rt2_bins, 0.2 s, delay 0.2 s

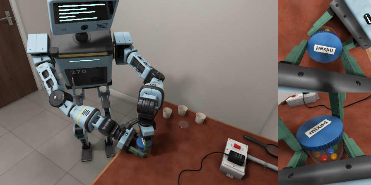R 664 247 25, 54 78 -31, 82 -57 0, 70. L 662 245 72, 1 0 -100, -100 0 -1, 74. Camera 1217 58 740, -80 22 -56, 24 97 4

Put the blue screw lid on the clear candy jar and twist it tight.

0 128 128 128 128 128 128 116 129 128 128 129 128 48 106
